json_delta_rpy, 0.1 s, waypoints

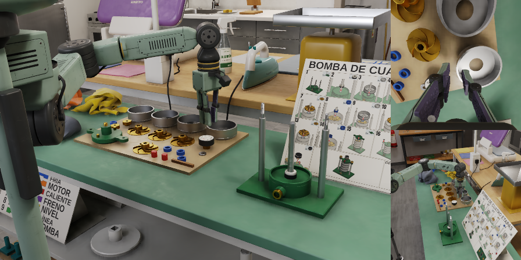R 772 -55 80, 0 0 -100, 96 -28 0, 22. Base. Camera -210 -719 495, 75 55 -36, 58 -81 -4

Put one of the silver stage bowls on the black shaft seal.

{"arm": {"position": {"x": 4.1, "y": 0.4, "z": -22.1}, "rotation": {"roll": 0.1, "pitch": -0.2, "yaw": -0.6}}, "base": {"forward": 0.5, "left": -0.4, "turn_left": 0.0}}
